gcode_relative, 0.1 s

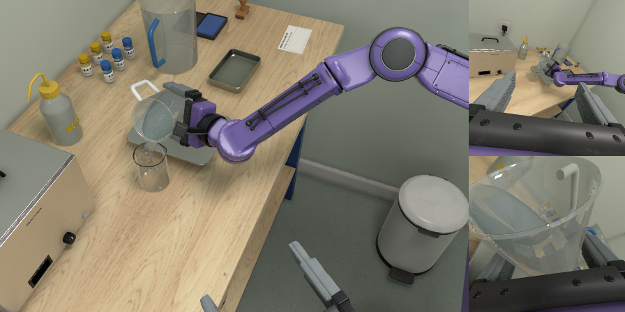R 784 -166 122, 93 -32 -19, 3 -44 90, 92. L 418 269 408, 73 -65 -23, -61 -76 21, 94. Camera 365 457 851, 24 -58 -77, -92 -39 0

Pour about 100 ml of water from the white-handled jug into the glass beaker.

T1 G91 G1 X-0.4 Y0.8 Z1.1 A-0.3 B0.1 C0.0 S82.6
